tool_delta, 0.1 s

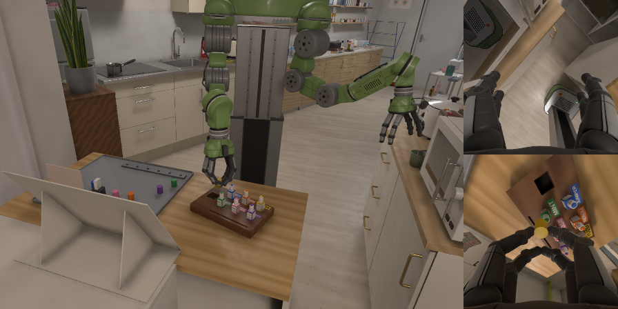R -18 530 896, 6 99 -11, 90 0 44, 17, tips 18 -16 147, 18 17 147, -18 6 144, -18 -6 144. L 637 419 1071, 14 98 -15, -91 6 -41, 126, tips 18 74 147, 18 -74 147, -18 -74 147, -18 74 147. Base. Camera 672, 2 43 90, 100 -4 0

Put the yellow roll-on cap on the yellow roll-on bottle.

R469557504495499473485t500510496i500484494m500494498r500506498 L500500500 B500500500
